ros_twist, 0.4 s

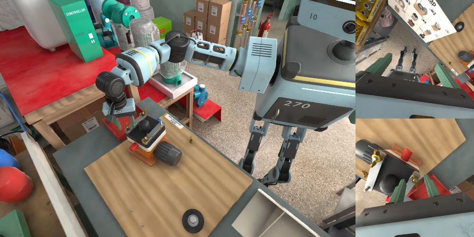R 378 -709 198, 0 1 -100, 46 -89 -1, 46. L 432 -20 479, 0 0 -100, 0 -100 0, 110. Base. Camera 782 -348 772, -64 -22 -74, -28 96 -3

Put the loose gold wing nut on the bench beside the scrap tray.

right_twist: {linear: {x: 0.000, y: 0.001, z: -0.018}, angular: {x: 0.00, y: 0.00, z: -0.08}}
right_gripper: {position: 0.034}
left_twist: {linear: {x: 0.000, y: 0.000, z: 0.000}, angular: {x: 0.00, y: 0.00, z: 0.00}}
left_gripper: {position: 0.110}
cmd_vel: {linear: {x: 0.000, y: 0.000}, angular: {z: 0.000}}
